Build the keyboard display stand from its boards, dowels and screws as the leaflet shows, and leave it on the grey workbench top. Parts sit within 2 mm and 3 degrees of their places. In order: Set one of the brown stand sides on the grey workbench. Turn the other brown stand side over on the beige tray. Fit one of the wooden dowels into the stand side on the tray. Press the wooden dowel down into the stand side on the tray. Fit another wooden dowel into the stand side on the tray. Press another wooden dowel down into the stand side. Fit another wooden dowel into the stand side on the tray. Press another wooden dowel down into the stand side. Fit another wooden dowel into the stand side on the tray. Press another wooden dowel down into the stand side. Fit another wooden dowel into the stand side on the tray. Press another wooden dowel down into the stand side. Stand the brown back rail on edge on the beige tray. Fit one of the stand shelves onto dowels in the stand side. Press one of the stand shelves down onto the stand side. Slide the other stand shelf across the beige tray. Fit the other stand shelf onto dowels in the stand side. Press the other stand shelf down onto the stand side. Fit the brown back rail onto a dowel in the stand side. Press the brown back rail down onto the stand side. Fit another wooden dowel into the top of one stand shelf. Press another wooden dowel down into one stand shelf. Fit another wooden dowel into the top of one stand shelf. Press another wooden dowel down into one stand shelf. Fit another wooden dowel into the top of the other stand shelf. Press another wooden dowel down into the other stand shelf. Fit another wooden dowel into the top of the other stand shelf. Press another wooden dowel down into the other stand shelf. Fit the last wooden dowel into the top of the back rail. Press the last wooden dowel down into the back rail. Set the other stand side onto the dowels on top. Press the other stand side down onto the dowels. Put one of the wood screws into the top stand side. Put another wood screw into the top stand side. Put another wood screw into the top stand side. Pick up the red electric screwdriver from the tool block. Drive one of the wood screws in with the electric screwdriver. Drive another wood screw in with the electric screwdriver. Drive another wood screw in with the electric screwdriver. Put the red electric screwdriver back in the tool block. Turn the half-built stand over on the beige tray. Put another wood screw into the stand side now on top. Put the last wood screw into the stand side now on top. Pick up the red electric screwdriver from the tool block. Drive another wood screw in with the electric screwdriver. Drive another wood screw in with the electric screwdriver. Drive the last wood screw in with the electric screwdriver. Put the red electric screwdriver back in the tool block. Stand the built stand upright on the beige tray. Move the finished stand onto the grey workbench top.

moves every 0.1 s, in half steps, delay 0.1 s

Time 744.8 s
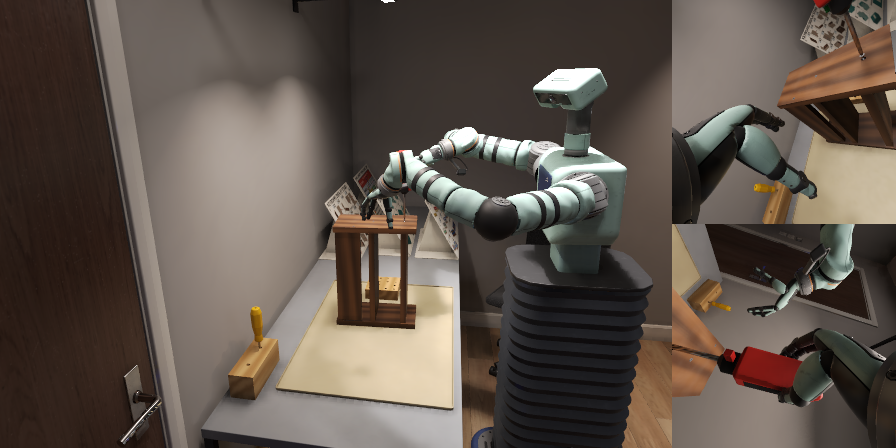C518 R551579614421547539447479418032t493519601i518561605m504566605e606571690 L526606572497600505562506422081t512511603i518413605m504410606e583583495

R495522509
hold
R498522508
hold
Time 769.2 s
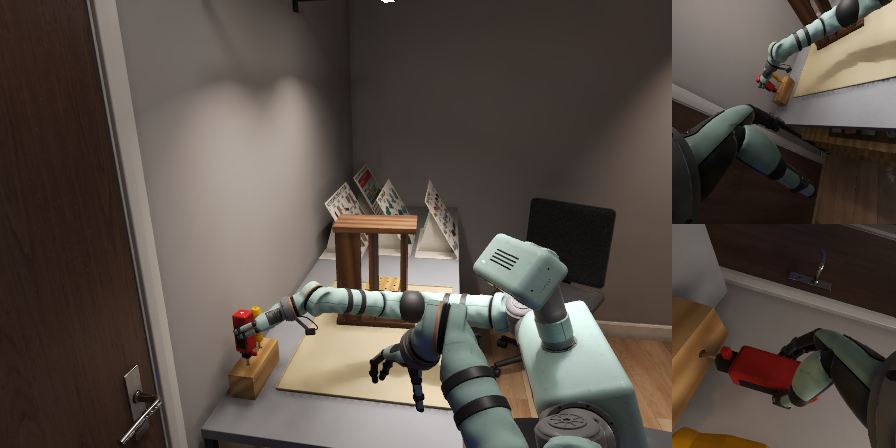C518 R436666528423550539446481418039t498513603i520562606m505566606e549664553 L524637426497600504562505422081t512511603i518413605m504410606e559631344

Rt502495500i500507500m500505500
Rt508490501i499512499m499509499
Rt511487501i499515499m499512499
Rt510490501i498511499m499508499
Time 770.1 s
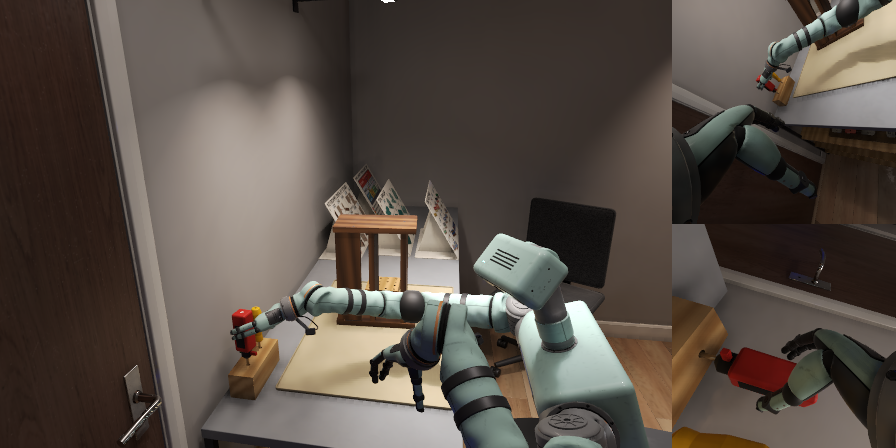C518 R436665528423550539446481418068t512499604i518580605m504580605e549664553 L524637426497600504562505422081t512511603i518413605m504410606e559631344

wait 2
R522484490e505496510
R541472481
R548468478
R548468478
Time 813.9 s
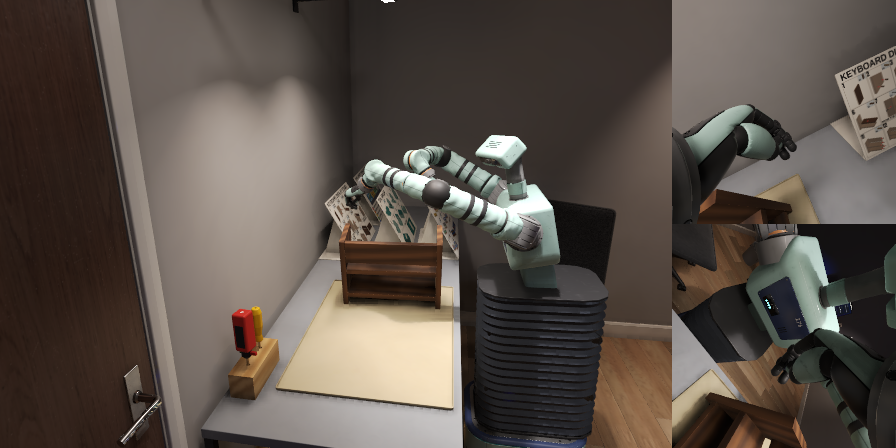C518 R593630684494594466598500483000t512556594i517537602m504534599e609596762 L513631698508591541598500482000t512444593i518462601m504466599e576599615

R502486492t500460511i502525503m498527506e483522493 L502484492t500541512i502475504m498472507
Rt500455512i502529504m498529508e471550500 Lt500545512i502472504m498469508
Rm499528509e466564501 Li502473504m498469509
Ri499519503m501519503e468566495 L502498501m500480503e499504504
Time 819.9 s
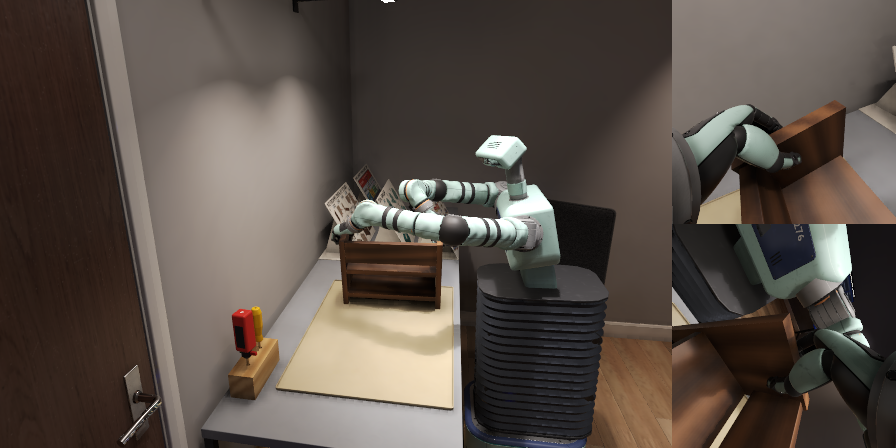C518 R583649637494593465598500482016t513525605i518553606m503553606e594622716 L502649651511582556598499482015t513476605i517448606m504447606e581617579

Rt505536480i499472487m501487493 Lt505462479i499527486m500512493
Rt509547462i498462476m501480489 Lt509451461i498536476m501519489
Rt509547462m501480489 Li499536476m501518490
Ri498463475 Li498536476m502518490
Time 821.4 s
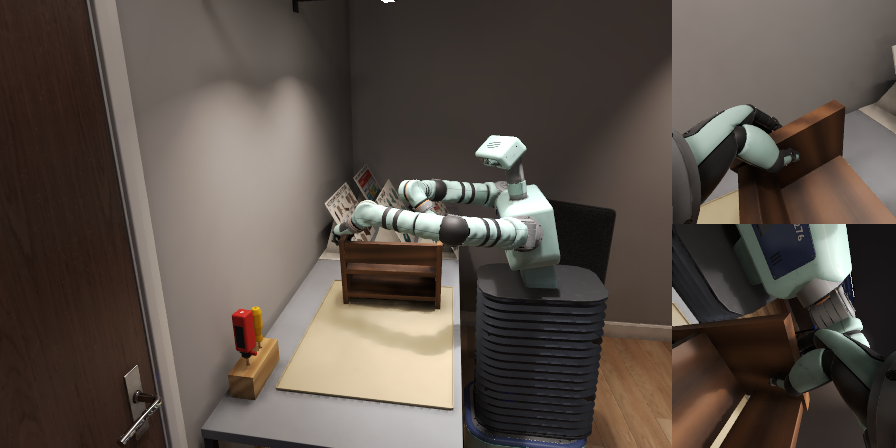C518 R583649637494593465598500483011t513528604i518551605m502552605e594621716 L502649651511582556598499482011t513473604i518450605m501449604e581617579

R505480504 L504480501
R507476504498502501500 L506474502
R507474504t509545462i497465476m502481490 L506470502498500501500t509455462i497535476m503519490
R509474505496500501500 L508468502498500501500
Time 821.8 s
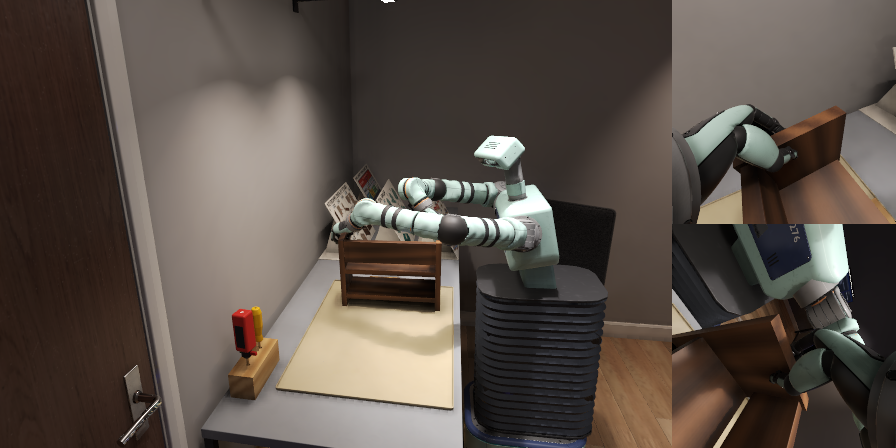C518 R582646637494593464598500482005t513530603i518547604m503549604e594620716 L501647651511583555598499482005t512469603i518452605m502450604e581616580

R509478505491500502500 L507472504493500502500
R507480506487500502500 L505476504489500503500
R506476508486500504500 L505478504489500503500e496478520
R506476508486500504500 L505480504487500502500e496480520
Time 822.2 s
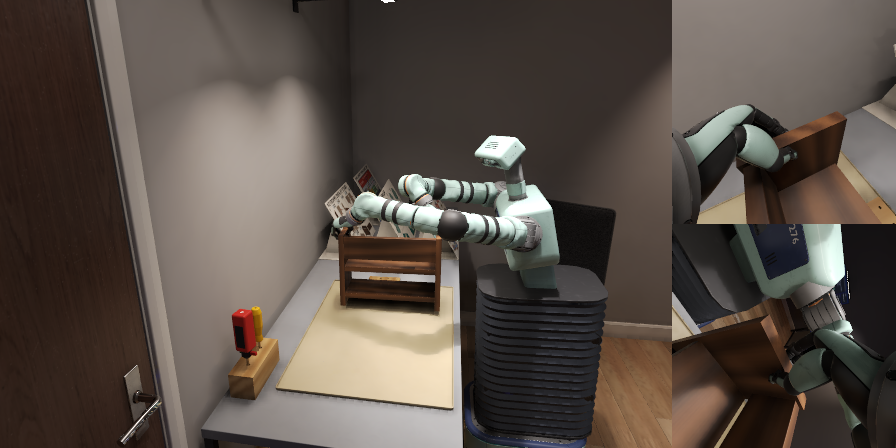C518 R582643636493590458598499482006t514530603i518547605m503549605e594621719 L501644651510586550598500482006t512469603i518452605m503451605e581613581

R508482507487500502500 L507478504487500502500
R508486507487502502500 L508482502487500502500t510454462i497537474
L506484502491502502500
R505490504498500501500 L506488502
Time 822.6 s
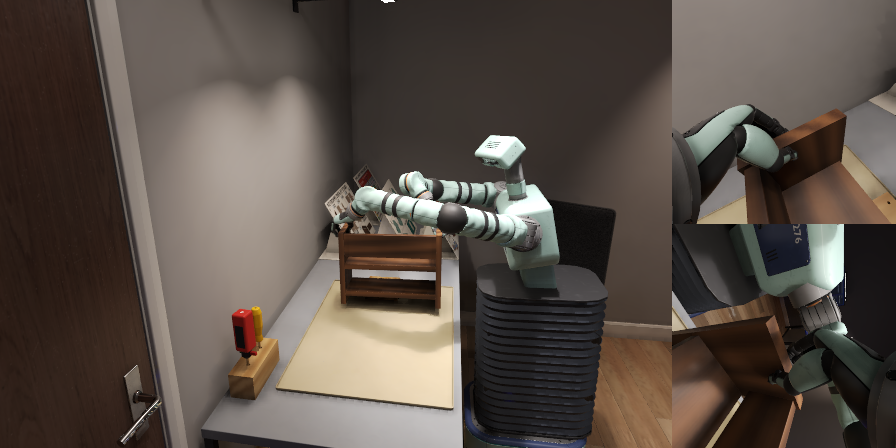C518 R582641637491586450598500482007t514529604i518548605m503549605e593623723 L501642651508590542598500482007t512470603i518451606m503450605e581609584

hold
hold
hold
hold
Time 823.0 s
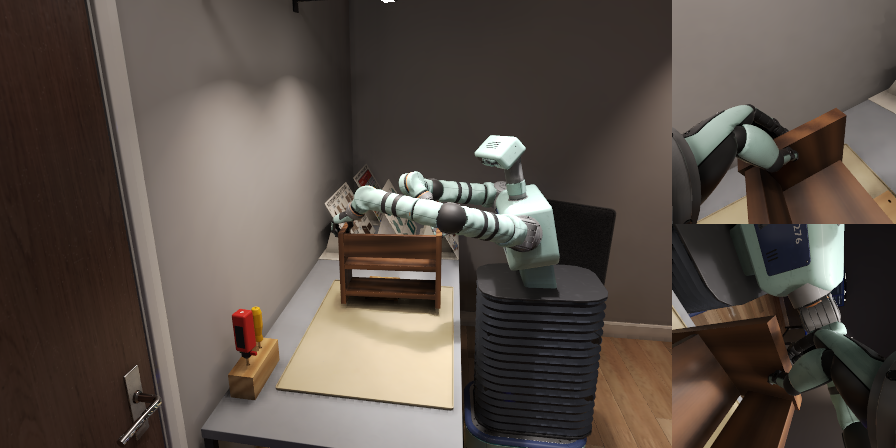C518 R582641637491586450598499482008t515529604i518548606m503550605e593623723 L501642651508590542598500482008t512471603i518451606m503449606e581609584

R507492506
hold
R507492504i497463474m501480488
hold
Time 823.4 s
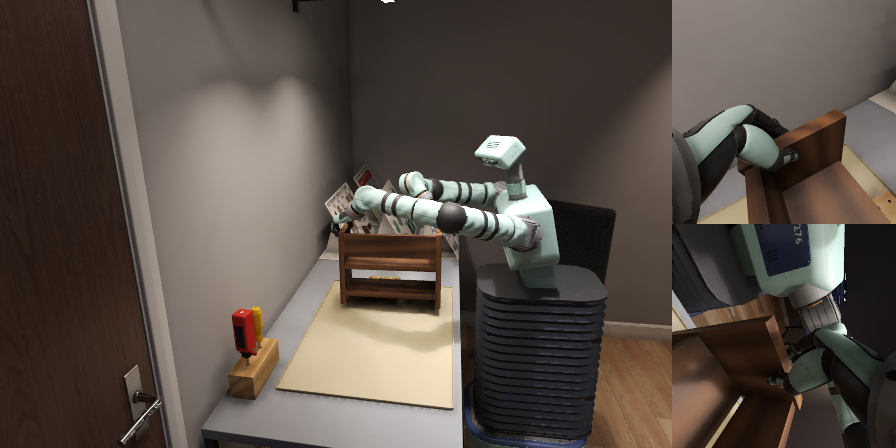C518 R583641637491586450598499482009t515528604i518549606m503550605e593623723 L501642651508591542598500482009t512471604i518450606m503449606e581609584

hold
hold
Re503482505
Re507458510
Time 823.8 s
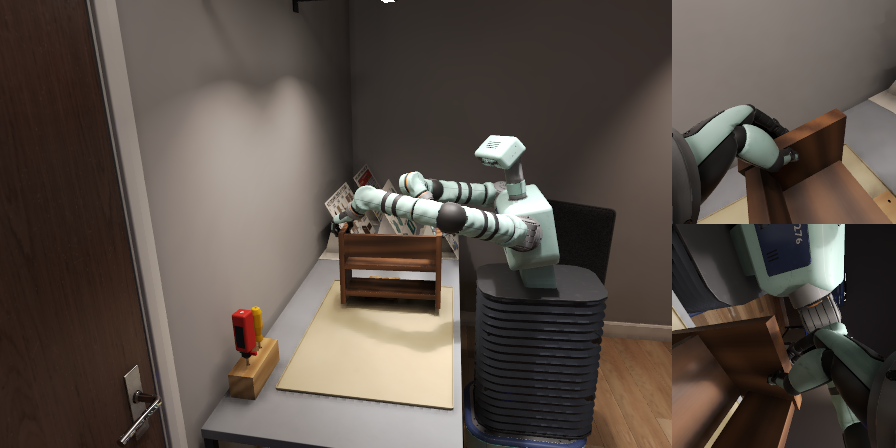C518 R583641637491586450598499482009t515528604i518549606m504550605e593623723 L501642651508590542598500482010t512472604i518450606m503449606e581609584

Re512440508 Lt511452461i497539473
Re515440504
R509490505e518440501
Re520444495 Le495500509
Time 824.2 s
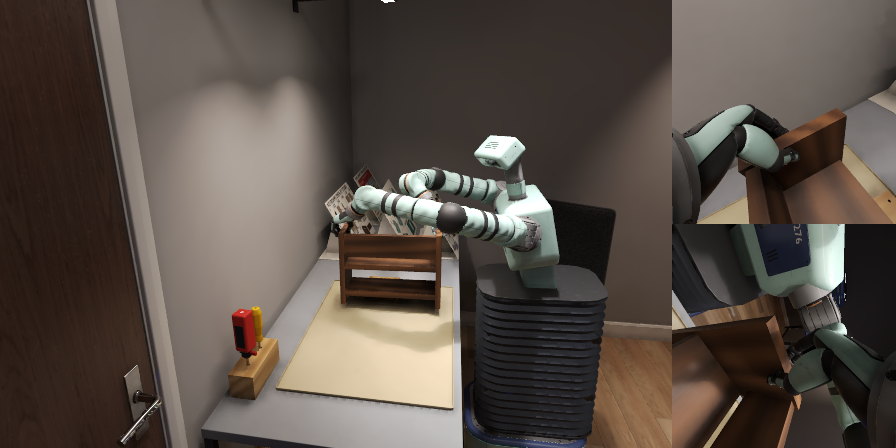C518 R583641637491586450598500482010t515527604i518549606m504550605e596608725 L501642651508591542598499482010t512472604i518450606m503449606e581609584

Re512468493
R505490504
hold
hold
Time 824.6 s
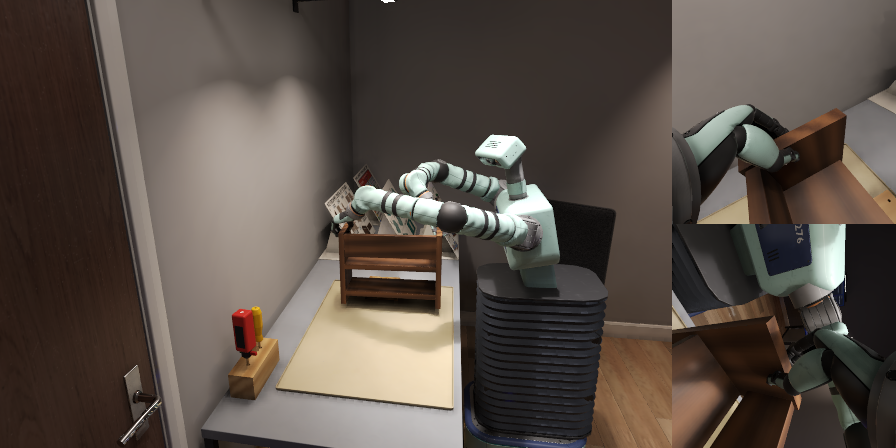C518 R583641637491586450598500482010t515527604i518549606m504550605e598604725 L501642651508591542598500481010t512472604i518450606m503449606e581608584

hold
R509486505 L508484502
R508482507 L508480502
R509482511 L507480506
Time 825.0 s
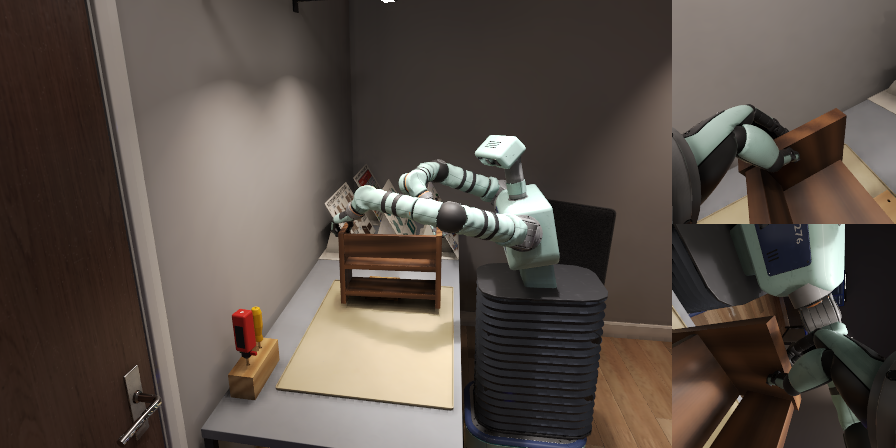C518 R583640637491586450598500482011t515527604i518550606m504550605e598604725 L502641651508591542598499481011t512472604i518450606m503449606e581608584

R508486515 L507484512
R510488522 L509486519
R513488529 L511486526t511451460
R514488537 L513480533
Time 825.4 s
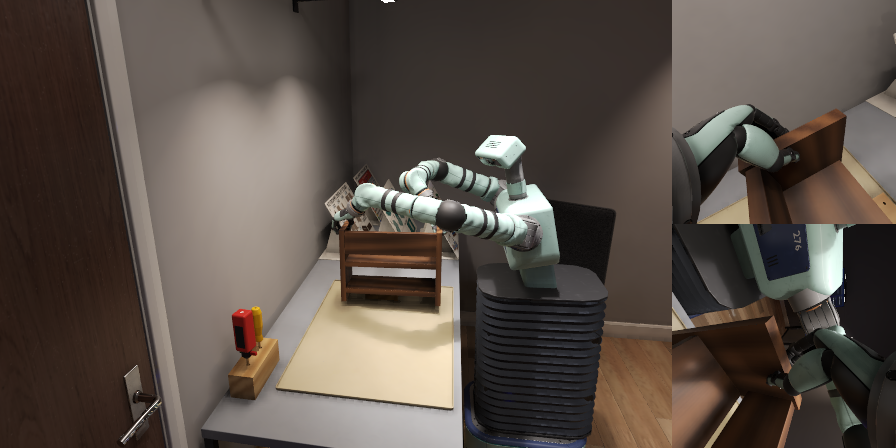C518 R583639641491586449598500482011t515527604i518549606m504550605e598603729 L502640655508591542598499482011t513473604i518450606m503449606e581607586

R516488544 L515482542
R518488553e507490548 L517484551
R518490559 L519488557
R521490564 L519488564
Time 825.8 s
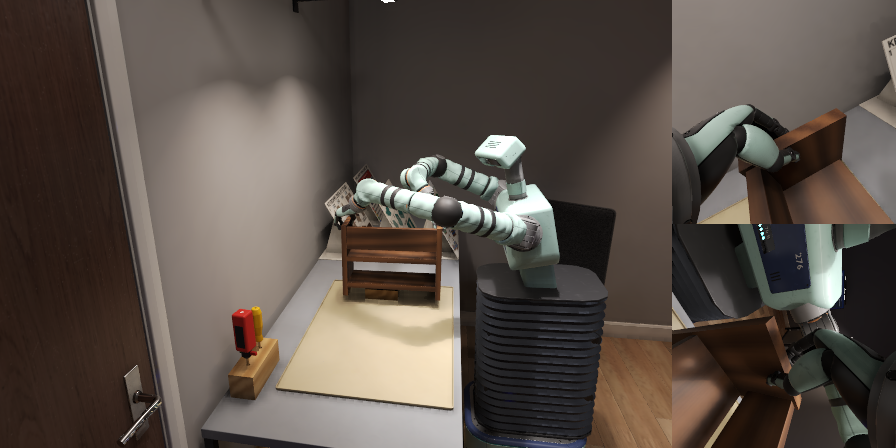C518 R586639652491586449598500482011t515527604i518550606m504550605e600601741 L505639666508591541598499481011t513473604i518450606m503449606e579606592

R521490571 L520488568
R523492573 L521488571
R522492575t508549460i497464474m500481490 L523490573t509452460i496537473m502520489
R521490577 L524488576
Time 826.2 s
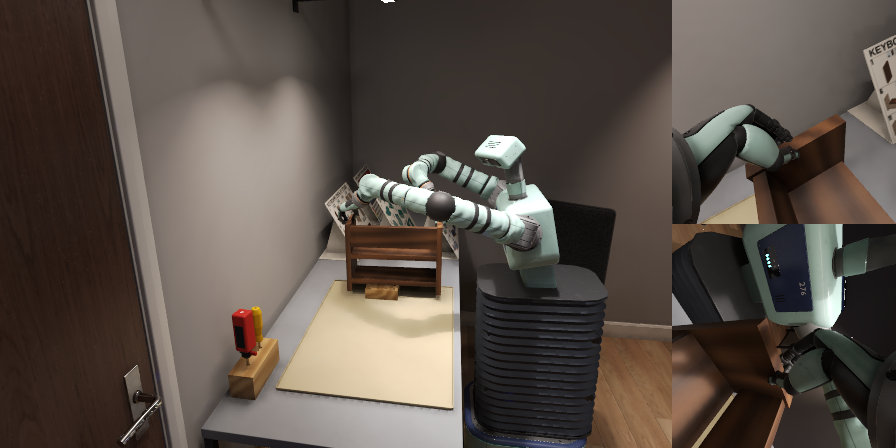C518 R590638668491586449598500482000t514544598i518544605m504541600e604600756 L508638682508591542598500481000t515460600i517460603m503453604e576604602

R520496576t508532471m500489494 L523496573t507463467i497530476
R515508571t504506498i499487491m500498500 L519510572t504492496i499511492m500505498
R512506566t499472522i502518513m499511511 L515508569t504496501i500508496m500499502
R513502562m499511510e530502546 L515502563t506494498i500509494m500499502
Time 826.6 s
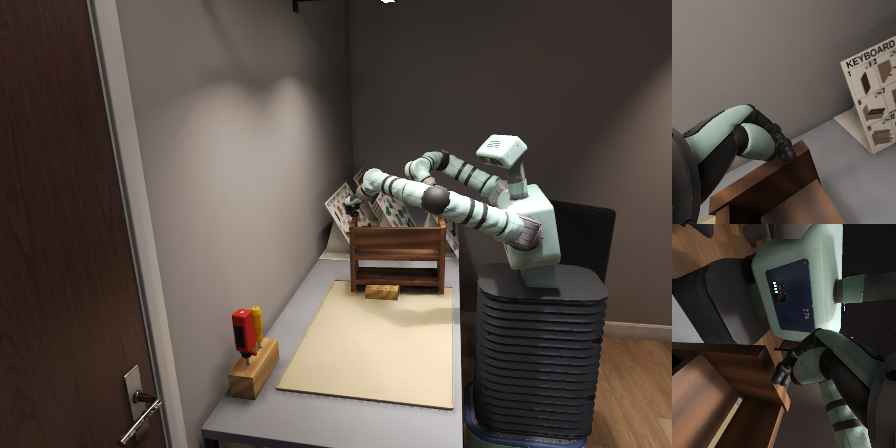C518 R593639684490585449598500482000t511561588i516530599m504532598e610602770 L512639698509591541598499482000t511437587i516474595m504470596e575603614

R514500558t502479514i501508504m499509506e530500540 L517498557t507490493i499514489m500501500
R515500550t504501500i498484491m500499499 L515498550t507490491i498517487
R512500543t506512490i497474483m501494496 L512496543i498516487m500502499
R509500534t508520479i496471476m501490492 L511498534t507490492
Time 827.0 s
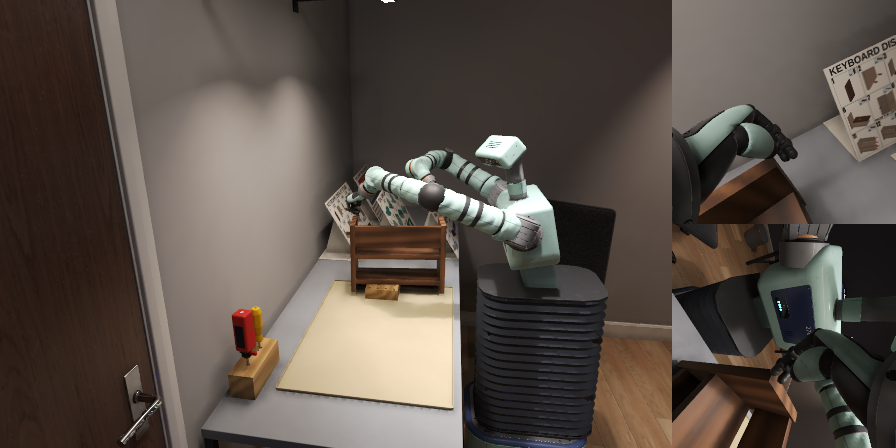C518 R595639695490585449598500482000t511559592i517535602m504534601e616602777 L514639709509591541598499481000t511437587i516474597m505469597e574604622

R509500526t509518481i497475479m501491493 L509500526i498516486
R506500516t508516484i498481483 L508500517
R505502510t508514487i499484487 L505498510
R505504506m500493496 L505502504t507490491
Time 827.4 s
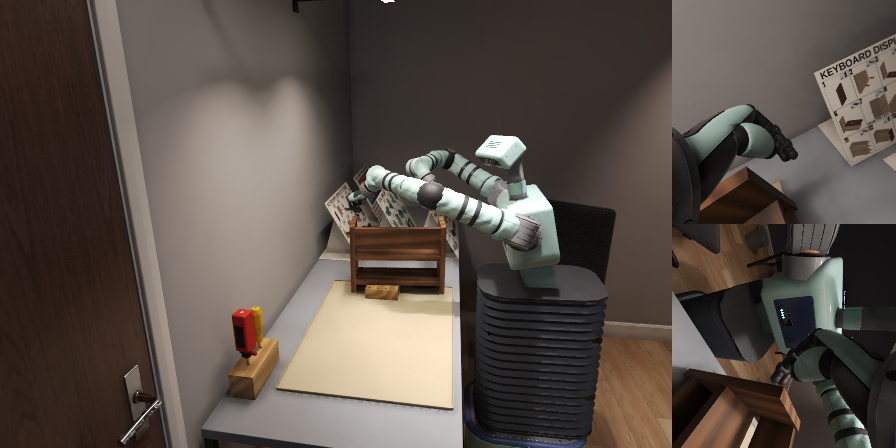C518 R597640701491586449598500482000t511562589i516526597m504532599e620603782 L515640715508591541598499482000t511437587i516474597m505469597e575604628

R504504501 L504504501
Rt508515486i498483485 L502502499
R501498498m501493495 Lm500503499
hold
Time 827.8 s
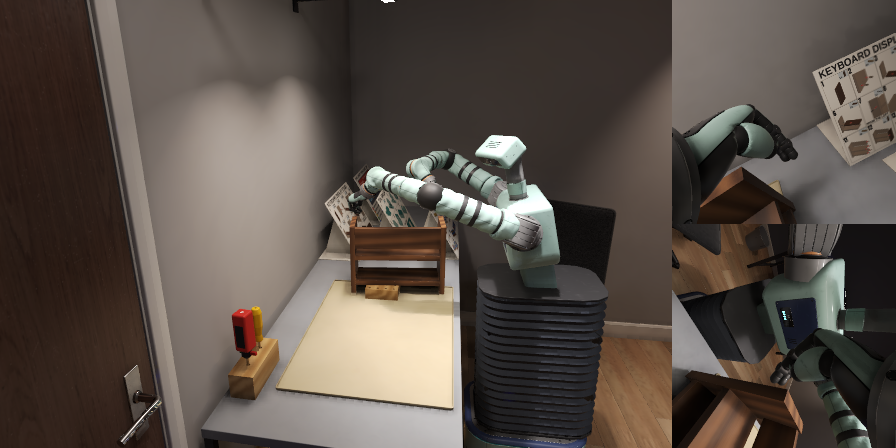C518 R597641701491586449598500482000t511562589i516526597m504532599e620603783 L515641715508591541598499482000t511437587i516474597m505469597e575605628

Lm500503498
Ri499485487
hold
R503498497 L503496497
R500496494 L504496495
R500496494
hold
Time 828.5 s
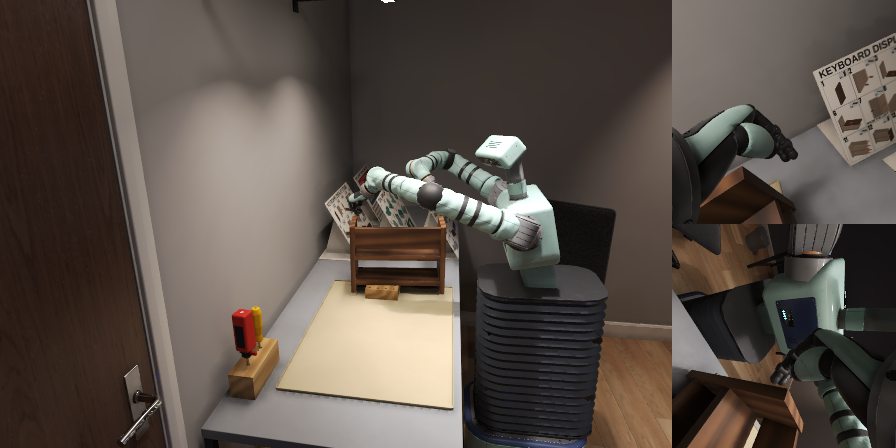C518 R596641701491586449598500482000t511562589i516525597m504532599e620603782 L515641715508591541598499482000t511437587i516474597m504469597e575605628

hold
hold
R502484499t507511490i499488490m500495497 L502484499t506493495i499512489m500501499
R502472499t505498503i500499499m500502501 L503470497t504506506i500500499m500494503
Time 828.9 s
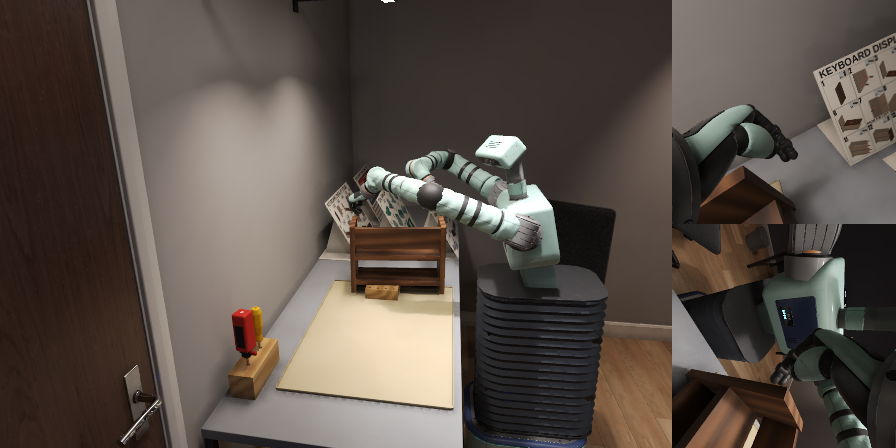C518 R596640700491586449598500482000t511562589i516526597m504532599e620603782 L515640715508591541598499482000t511437587i516475596m504469597e575604628

R502468499t502474513i502519507m499514505 L505466497t500529516i502480508m499484507
R503466497t501471515i502519508m499513506 L502466499t500531516i502480508m499485507
R503466497t500466514i501520506m499517505 L502468499t500536516i502480506m499481507
R502464494t500461514i501521504m499519505 L502464492t500540515i502478504m499481506
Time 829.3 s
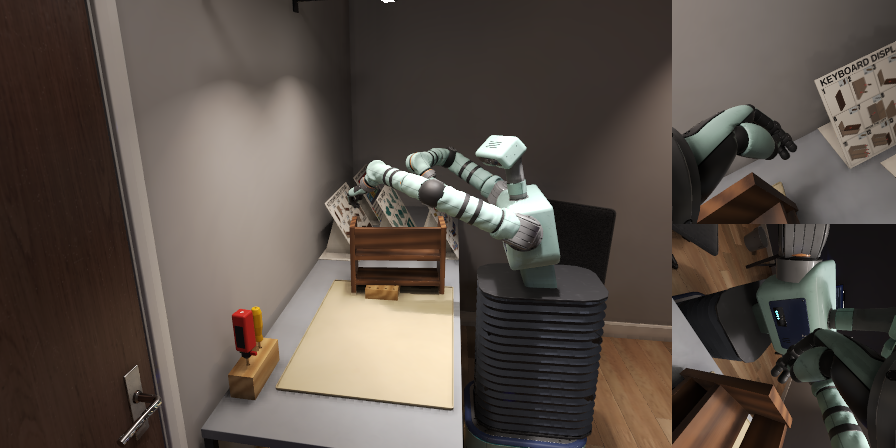C518 R596633700491586449598500482000t512560591i517537602m504535600e620601781 L515633715508591541598499481000t512440590i517463601m504465599e576602629

R498454477502498501500t499456513i502525503m499523504 L500446471500496500500t499544514i502473504m499471506
R496444455506496500500t499453513i502530504m499528506e475468449 L495432444499494502500t499545514i500470504
R492452433506496500500t499454514m499528508e468466432 L492442419501496502500t499547515
R490470420506496500500t498453515i502530506 L490466404502496501500t501531506m500485502
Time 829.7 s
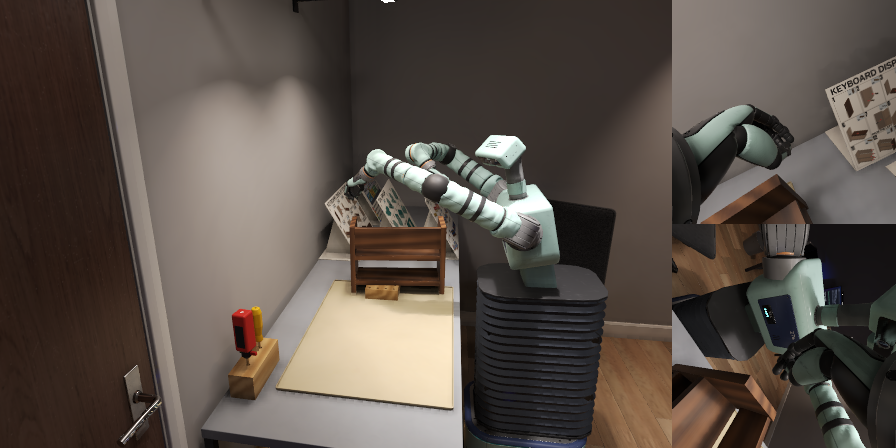C518 R595623692492587452599500484010t511533601i519557605m503556604e616594771 L514621704506591542599500484026t512477604i518437605m503439605e578596622

R489492416506494500500t501477504i499511501m501512502 L488492399500494500500
R487512421506496500500 L489516403498494499500
R490536435504496499500t501497500 L490542420498496499500
R495554451504496499500m500502500 L494562440500496500500
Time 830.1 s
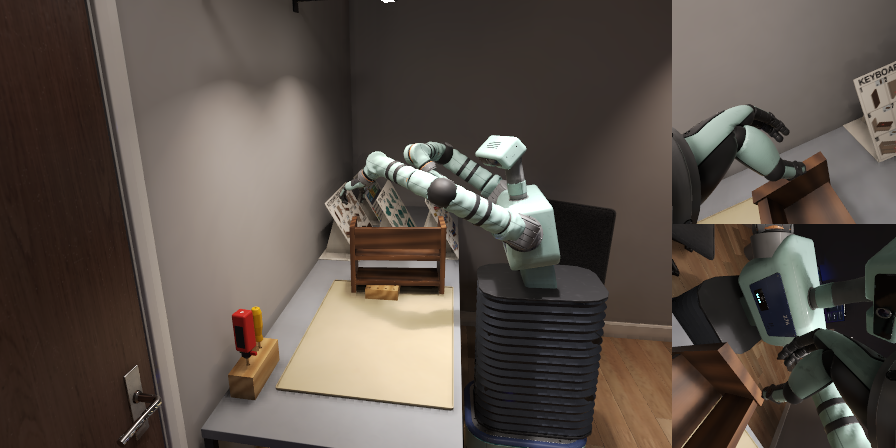C518 R592626675495590457599500489044t512511605i518568606m504567606e608594755 L511625683504591542599501488044t512489604i518432605m503433605e579598604

R499554475 L499560468
R502544494 L502544492
R503524505 L503522503
L505504504
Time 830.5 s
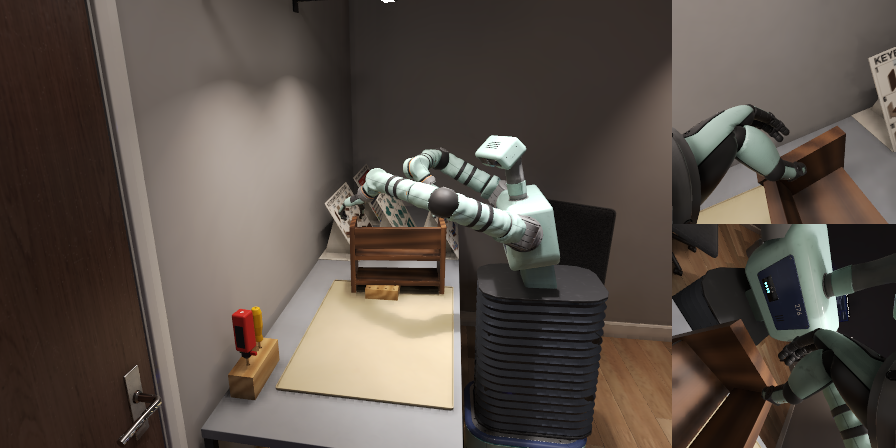C518 R591636671496591458599500489044t512511605i518568606m504568606e604597753 L510636679504591542599501490044t512489604i518432605m503432605e578602599

R504498501
hold
hold
hold
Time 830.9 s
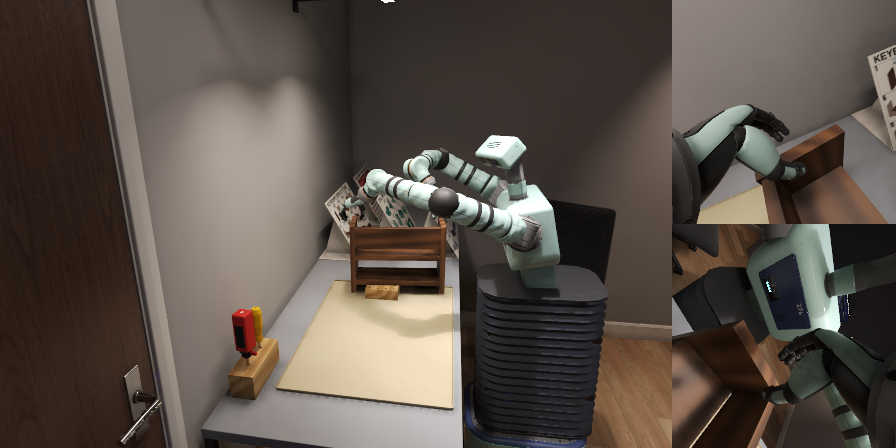C518 R592636671496591458599500489044t512511605i518568606m504568606e604598753 L511636679504591542599501490044t512489604i518432605m503432605e578602598

R503498503 L501498502
R503498505 L501498504
hold
hold
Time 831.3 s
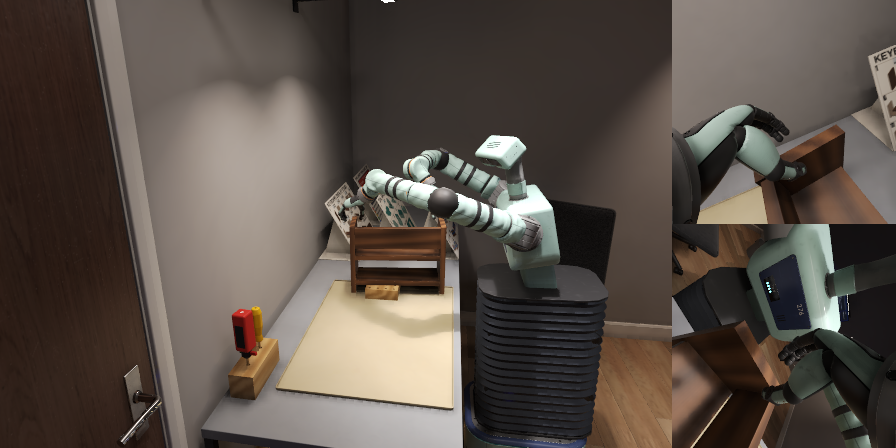C518 R592636672496591458599500489044t512511605i518568606m504568606e604598753 L510636679504591542599500490044t512489604i518432605m503432605e578602599

hold
R504512501 L504510501
R502526501 L504524501
R502530501 L504530501499500498500
R502528501 L504528501e495510503
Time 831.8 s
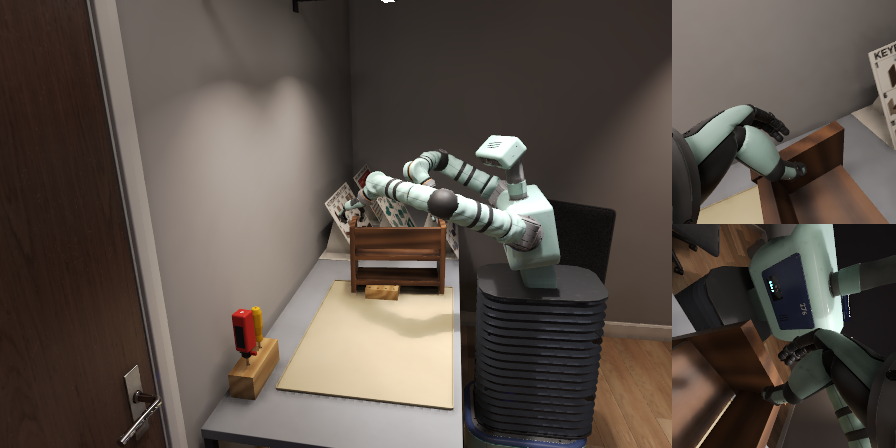C518 R592639672496591458599500489044t512511605i518568606m504568606e604599754 L510639679504591542599501490044t512489604i518432605m503432605e578603599

R504526501 L506526502e496510501
R504524499 L506524502e495510503
R504524501 L504522501
R502522501 L502520501
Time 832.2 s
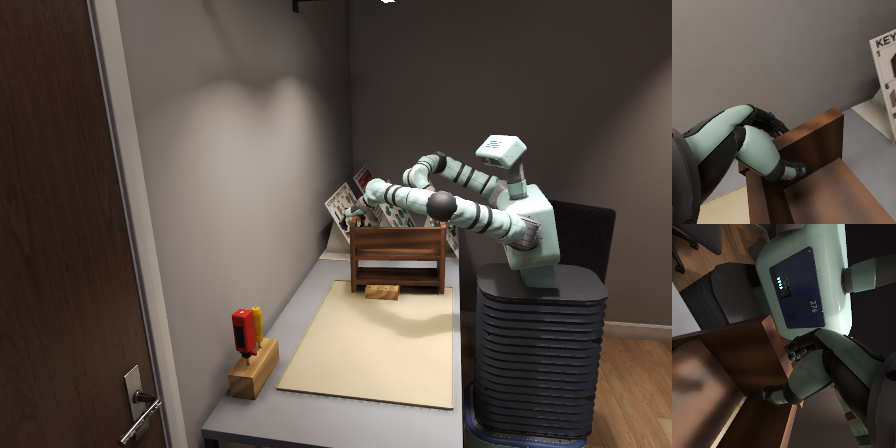C518 R592646672496590458599500489044t512511605i518568606m504568606e602603755 L511646679505591542599499490044t512489604i518432605m503432605e577605598

R502510501 L502512501
hold
R504498501
hold
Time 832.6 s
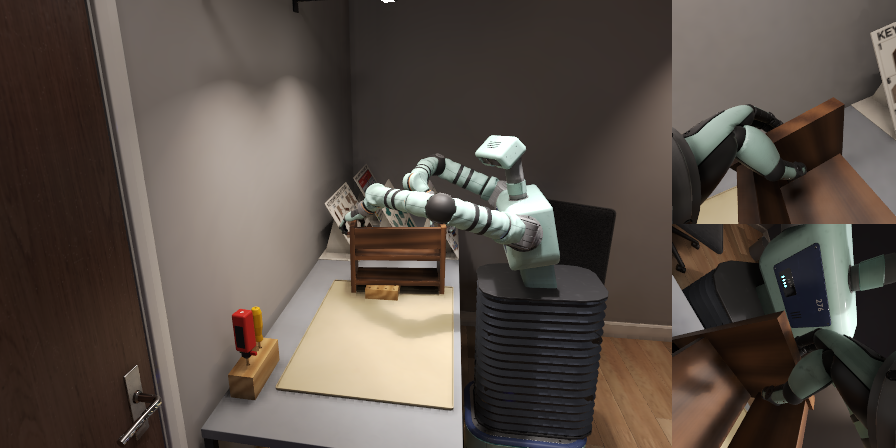C518 R591649672496591458599500489044t512511605i518568606m504568606e602604755 L511649679505591542599499490044t512489604i518432605m503432605e577606598

Rt500503500i500497500m500497500 Lt500496500i500503500m501503500
Rt500505500i500495500m500495500 Lt500494500i500505500m501505500
Rt500505500i500495500m500495500 Lm500505500
Rt500505500i500494500m500494500 Lt500496500i500505500m500505500
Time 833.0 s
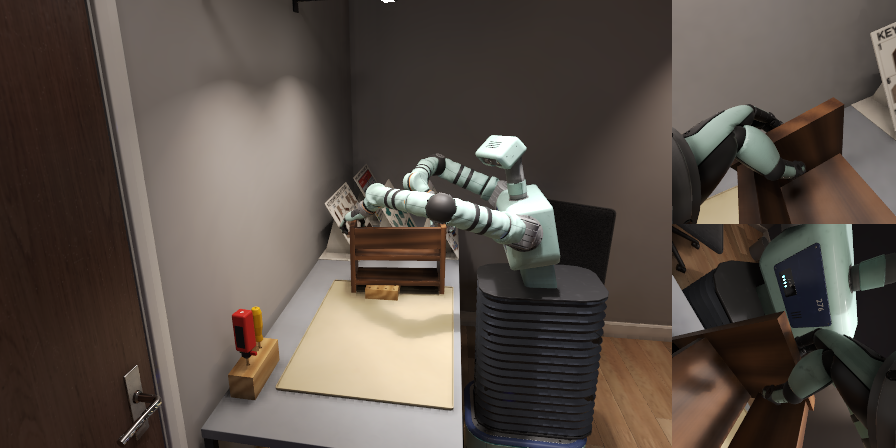C518 R591649672496591458599500489040t512513605i518565606m504566606e602604755 L511649679505591542599499490039t512486604i517435605m504435605e576606598

Rt500504500i500494500m500494500 Lt500496500i500504500m500505500
Rt500504500i500494500m500494500 Li500504500m500505500
Rt500504500i500494500m500494500 Lt500496500i500504500m500505500
Rt500505500i500494500m500494500 Lt500496500i500504500m500505500
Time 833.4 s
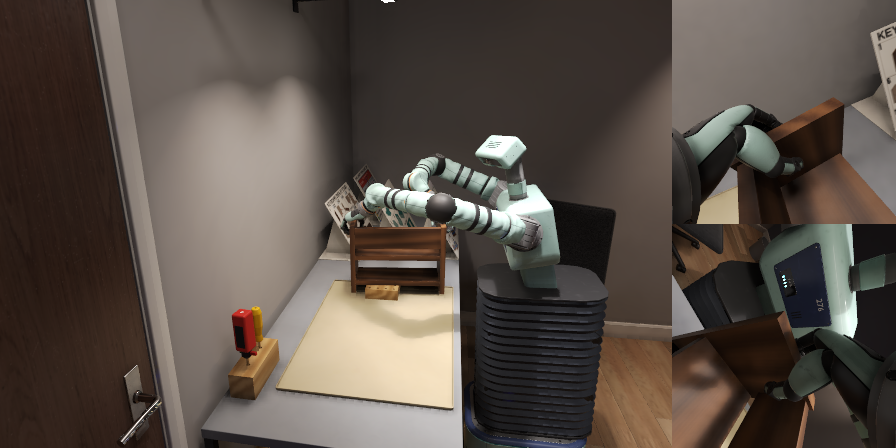C518 R592649672496591458599500489028t513518605i518558606m504559606e602604755 L511649679505591542599499490028t512481604i517440605m504441605e576606598

Rt500505500i500494500m500494500 Lt500496500i500504500m500505500
Rt500505500i500494500m500494500 Lt500496500i500504500m500505500
Rt500505500i500499500m500500499 Lt500496500i500504500m500500499
Rt500505500 Lt500496500i500504500m500500499
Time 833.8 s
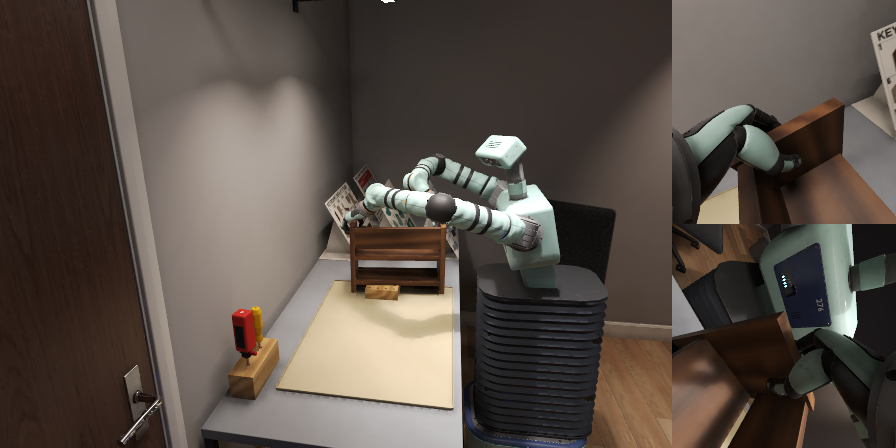C518 R592649672496591458599500489017t513523605i518553606m504553606e602604755 L511649679505591542599499490020t513477604i517445605m504445606e576606598

Rt500501500i499495499m500497499 Lt500496500i500499500
Rt501510497i499488496m500492498 Lt500496500
Rt502519492i499481493m500489496 Lt500497499i500504499m500501500
Rt503526488i499479491m500488495 Lt501488496i500512497m500505499
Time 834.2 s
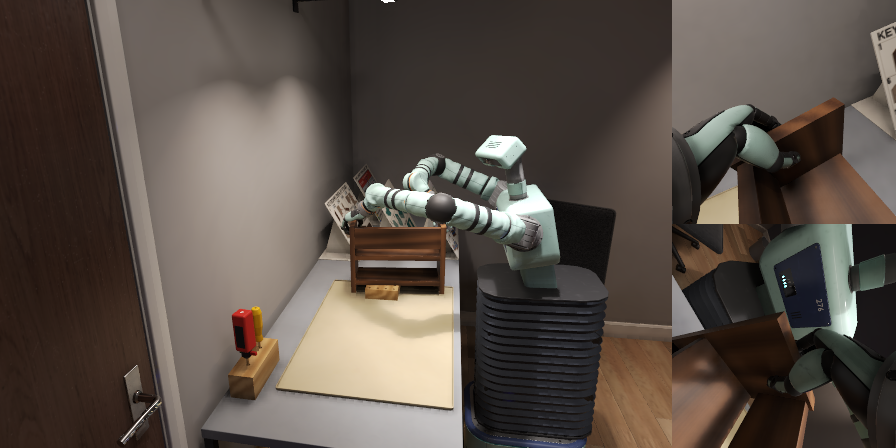C518 R592649672496591458599500489014t513526605i518552606m504553606e602604755 L511649679505591542599499490016t513473605i518445605m504445605e576606598

Lt502479492i499518494m500509497
Lt503477490i499519493m500510496
Rt504525490 Lt503476490i499519493
Lt503476489m501509496
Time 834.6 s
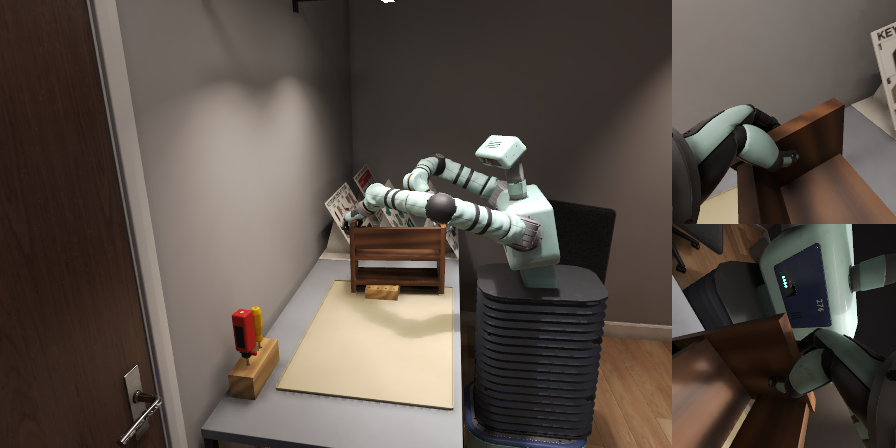C518 R592649672496591458599500490012t511526604i514551605m503551605e602604755 L510649680505591542599499490012t512471604i517447605m503446605e576606598

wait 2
R500492500 L502494499
R500490500 L502490501
R502488501 L504488501
R502486501 L504486499
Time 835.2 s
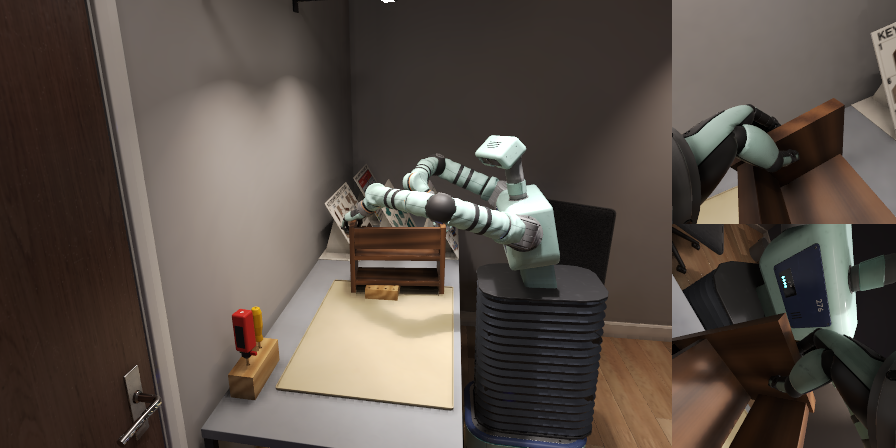C518 R591649672496591458599500490012t512526604i514551605m503551605e602604754 L510649680505591542599499490012t512471604i517447606m504446605e576606598

R504482501499500502500 L506482500
R506482502t503525489m501490496 L508480500
L508482500
hold
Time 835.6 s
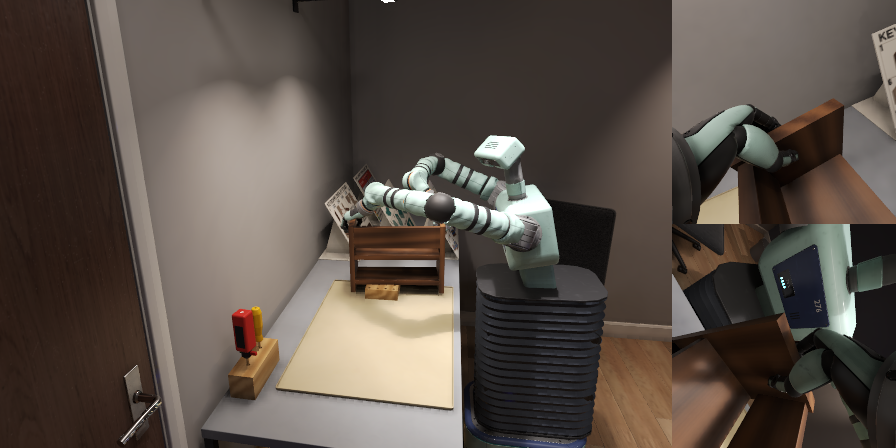C518 R591648671496591458599500490012t512526604i514551605m503551606e602603754 L510648679505591542599499490012t512471604i517447606m504446605e577605598

hold
hold
R503486503 L506484502
R505482506t501525489i503479491 L507480504
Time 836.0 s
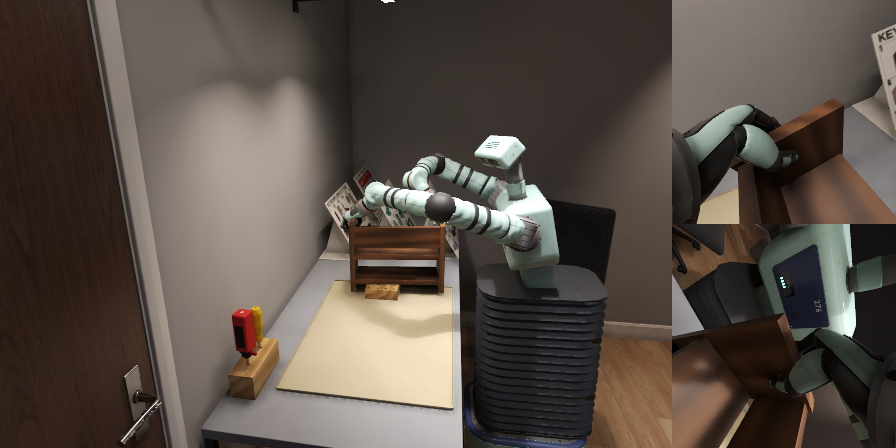C518 R591647672496591458599500490012t512526604i514551605m503551606e602603754 L510648679505591541599499490012t512471604i517447606m504446605e577605598

R507482510500502500500 L509480511
R510480517 L511476520
R511482526i501480492 L512478531502502501500
R511486534499504502500e515492527 L514484539500504500500t505477490i500519492
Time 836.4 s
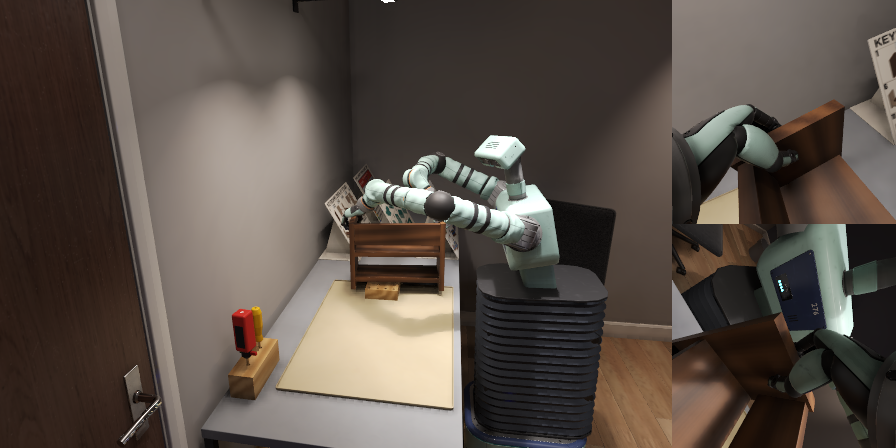C518 R592645675496591458599500489012t512526604i517550606m503551606e604602757 L511645683505591542599499489012t512471604i517447606m504446605e576604601

R511488541e517496534 L515488548499504502500
R514488544500504500500t500525489i499481492e519498537 L517488555501506502500
R515490548500506500500e521502542 L518490559500506500500
R515492548500504500500t505524490i496482492m501489496e525500543 L518490561500504500500t502478490m500509497
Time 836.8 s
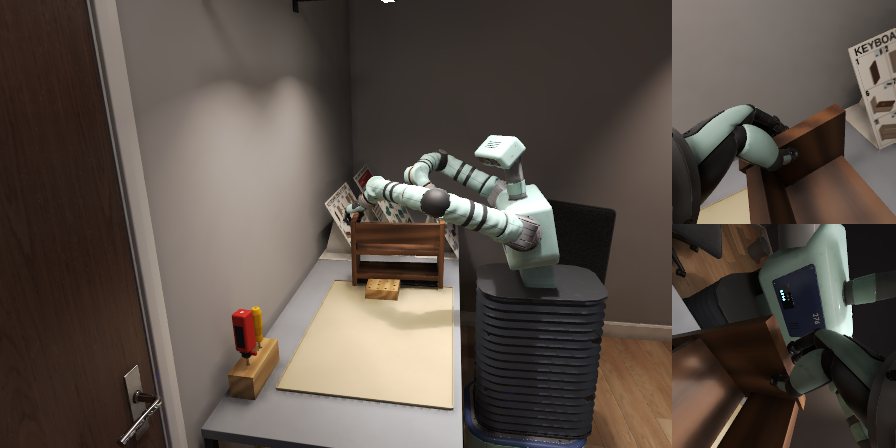C518 R594644684493591458599500485008t511528603i526548606m503550605e609600766 L513644695507591541599499485008t514468603i521449605m504447604e575604610

R514498546500504500500 L516500559500504500500
R509500540 L512504553502504501500
R508500538502502499500m500490495 L509502546502504501500t503479490i496517493
R509500534502504501500t508526489i500482491 L511504543500504500500
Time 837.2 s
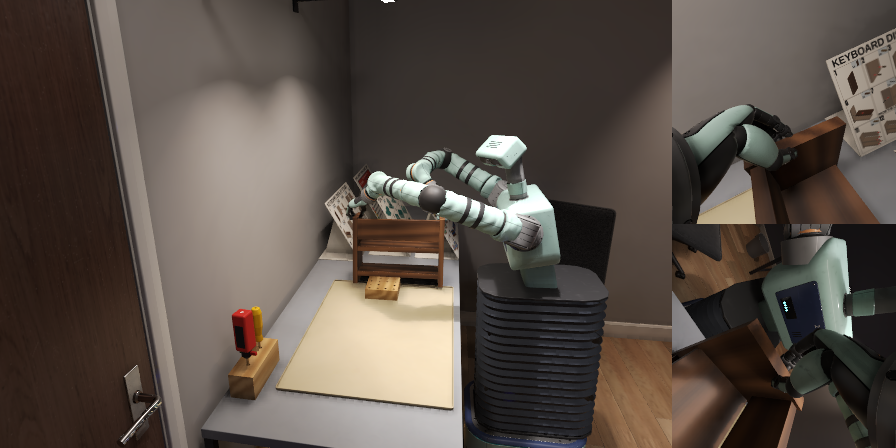C518 R596644693492591458598500482008t508527604i515548605m504549606e614601775 L516643707508591542598500482008t512468603i521449605m504447605e574604620

R506502529500502500500 L510508536
R504506522 L508512529
R502512513i497484493m500491496 L505516518
R498514506 L504518509
